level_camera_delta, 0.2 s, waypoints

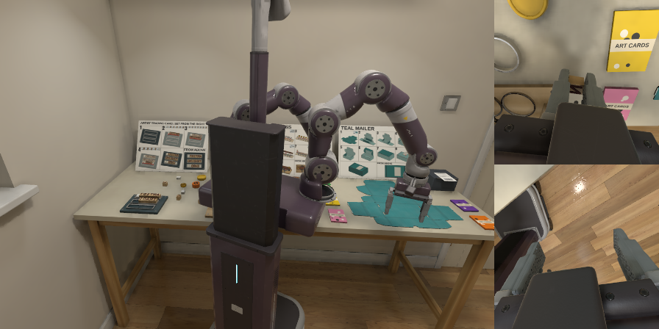R 549 527 765, 0 100 0, 90 1 -44, 94. L 318 605 1058, 0 100 0, 97 0 -26, 21. Base. Camera 674, 0 41 91, 100 -1 0

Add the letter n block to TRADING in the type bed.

R501500500500500500500 L500500500500500501495 B500500500
